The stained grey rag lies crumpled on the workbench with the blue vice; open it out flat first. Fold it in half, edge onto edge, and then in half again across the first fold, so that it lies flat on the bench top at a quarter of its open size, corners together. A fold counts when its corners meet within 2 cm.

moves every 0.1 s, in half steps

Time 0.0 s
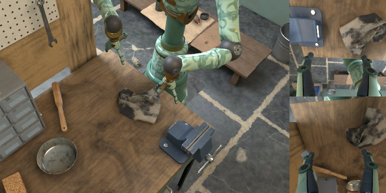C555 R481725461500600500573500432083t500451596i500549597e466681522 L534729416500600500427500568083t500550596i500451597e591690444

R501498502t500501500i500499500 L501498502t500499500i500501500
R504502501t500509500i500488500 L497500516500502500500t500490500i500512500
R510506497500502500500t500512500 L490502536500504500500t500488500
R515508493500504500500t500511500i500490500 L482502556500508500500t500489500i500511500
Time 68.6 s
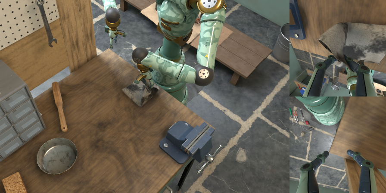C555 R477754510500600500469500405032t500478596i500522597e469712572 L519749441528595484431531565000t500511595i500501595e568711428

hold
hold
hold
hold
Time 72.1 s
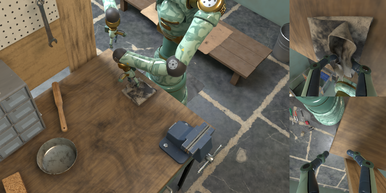C555 R476754510500600500469500405032t500478596i500522597e469712572 L505767456542587475438547562009t500513595i500493595e543715442

L489498512518500517500t500506501i500487501
L486498517521500521500i500495500
L483500518520500523500
L481500519516502524500
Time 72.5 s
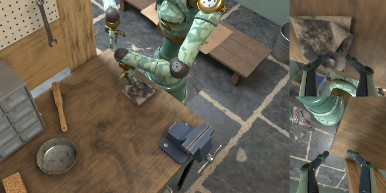C555 R477754510500600500469500405032t500478596i500522597e469712572 L501767460527596490432526568027t500519596i500481596e547716441

L481496520512502524500
L485484519511502522500
L488470514508500520500e506492486
L495454504506500519500
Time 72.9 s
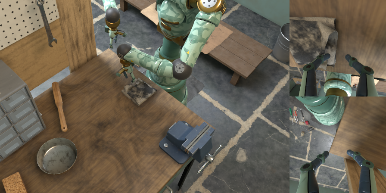C555 R477754510500600500469500405032t500478596i500522597e469712572 L497764463513599496430512570027t500519596i500481596e549716439

L500444494506502519500
L507448489505500515500
L509458489504500511500
L506474494
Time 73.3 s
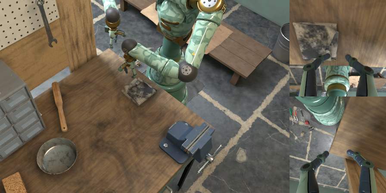C555 R477754510500600500469500405032t500478596i500522597e469712572 L497753461501600500429501571027t500519596i500481596e553713434

hold
L503498501501500502500
hold
hold
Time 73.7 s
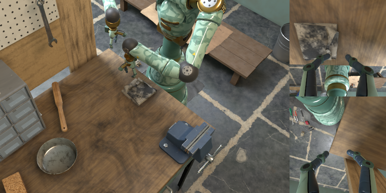C555 R477754510500600500469500405032t500478596i500522597e469712572 L497752461500600500429500571027t500519596i500481596e554713434

R500498508 L502506508492508494500
R499498517 L502514514482518489500
R498500521 L503516516479522488500
R496500522 L503516518479522488500
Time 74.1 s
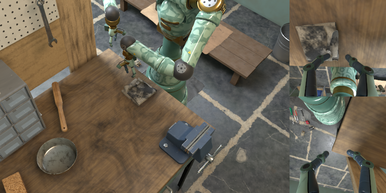C555 R476754513500600500469500405032t500478596i500522597e468710575 L498755464507599488439514578027t500519596i500481596e550713436

R498498520 L505516517480522489500
R498498520 L505516517480520489500
R498498520 L505516517479520488500
R498498520 L503516518479522488500
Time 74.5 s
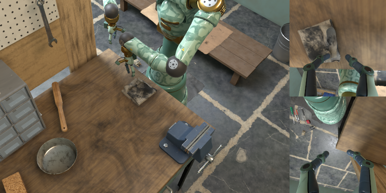C555 R475754517500600500469500405032t500478596i500522597e468704579 L498759467512596473452529583027t500519596i500481596e543714440

R498498520 L505516515481522487500
R498500521 L505516515481520487500e471496522
R498500521 L505516517480520489500
R498498520 L505514515480520489500
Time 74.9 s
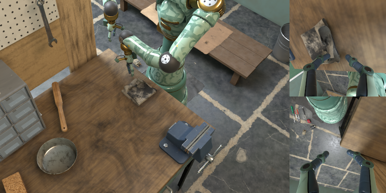C555 R474754522500600500469500405032t500478596i500522597e467698583 L499763471515588455471547583027t500519596i500481596e537713445

L503508510489512493500
R503498503
hold
L504498501
